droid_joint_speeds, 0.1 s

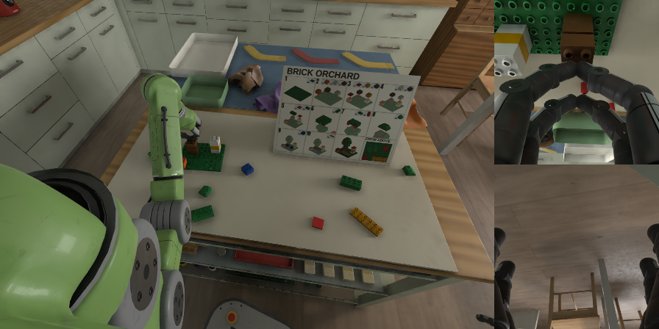R joints 52 -17 46 87 124 134 69, 306 -527 824, 3 -21 -98, 99 12 0, 126, tips 18 -74 147, 18 74 147, -18 74 147, -18 -74 147. L joints 30 -3 64 66 52 -130 -52, 544 438 963, 38 13 -92, -32 95 0, 0, tips 19 5 147, 18 -6 147, -18 -5 146, -18 6 147. Torso joints 672. Base. Head 24 52. Camera 101 30 1511, 56 25 -79, 40 -92 0

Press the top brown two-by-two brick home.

[-0.01, 0.00, 0.00, 0.00, -0.01, 0.00, 0.00, 0.00, 0.000, 0.000, 0.000, 0.000, 0.000, 0.000, 0.000, 0.000, 0.000, 0.000, 0.000, 0.000, 0.01, -0.02, -0.08, 0.03, -0.07, 0.11, -0.08, 1.00, 0.000, 0.000, 0.000, 0.000, 0.000, 0.000, 0.000, 0.000, 0.000, 0.000, 0.000, 0.000, 0.000, 0.000, 0.000, 0.00, 0.00, 0.00]
